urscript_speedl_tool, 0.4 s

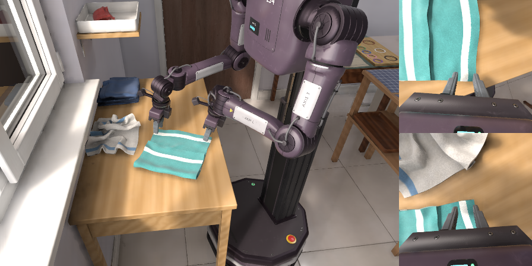R -171 782 986, -16 99 5, 31 0 95, 34. L 37 781 937, -23 97 7, 32 0 95, 34. Base. Camera 1577, 0 64 77, 100 0 0

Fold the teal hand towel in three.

speedl(in_tool([-0.001, 0.002, 0.032, 0.00, 0.00, 0.00]), a=5) # right
rq_move(176) # right
speedl(in_tool([-0.005, 0.004, 0.031, 0.00, 0.00, 0.00]), a=5) # left
rq_move(176) # left
set_base([0.000, 0.000, 0.000])
